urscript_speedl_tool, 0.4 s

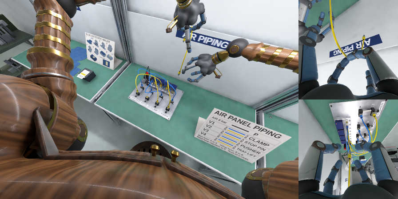R 280 529 526, -46 84 28, -88 -41 -22, 68, tips 0 -43 179, 43 0 179, 0 44 179, -44 0 179. L 242 300 631, 51 77 38, -85 39 35, 0, tips 0 8 163, 116 0 177, -1 -9 163, -115 0 177. Base. Camera 872, 0 86 50, 100 0 0

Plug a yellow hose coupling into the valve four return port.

speedl(in_tool([-0.038, 0.048, 0.076, 0.02, 0.02, 0.00]), a=5) # right
rq_move(183) # right
set_thumb([0.000, 0.005, -0.003]) # right
set_index([-0.009, 0.000, -0.002]) # right
set_middle([0.000, -0.006, -0.002]) # right
set_ring([0.006, 0.000, -0.003]) # right
speedl(in_tool([-0.001, 0.003, 0.000, 0.00, 0.00, 0.00]), a=5) # left
rq_move(254) # left
set_thumb([0.000, 0.000, 0.000]) # left
set_index([0.000, 0.000, 0.000]) # left
set_middle([0.000, 0.000, 0.000]) # left
set_ring([0.000, 0.000, 0.000]) # left
set_base([0.000, 0.000, 0.000])
